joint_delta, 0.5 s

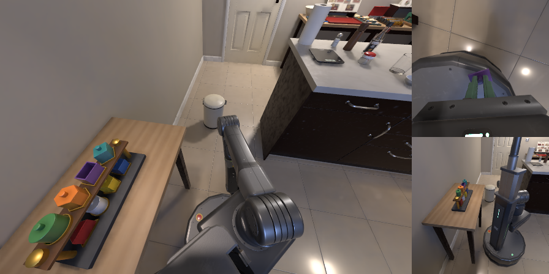R joints -64 106 104 0 -30 -3, 206 154 315, 0 0 -100, 92 -39 0, 12. Torso joints 315. Base. Head 54 52. Camera -126 63 1349, 35 50 -79, 81 -58 0

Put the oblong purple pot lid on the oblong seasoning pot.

R563344452504704433488 B500500500
